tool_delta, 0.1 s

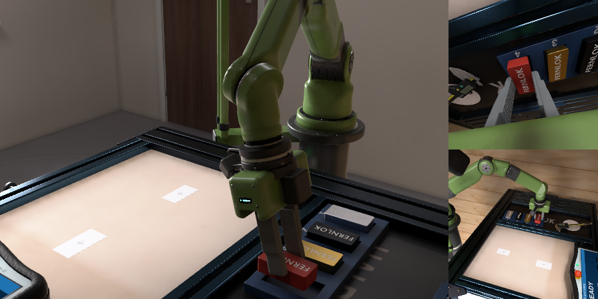R 82 394 554, 20 97 -16, 61 0 79, 33. Camera 431, 0 39 92, 100 0 0

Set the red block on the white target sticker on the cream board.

R524491482504500515467
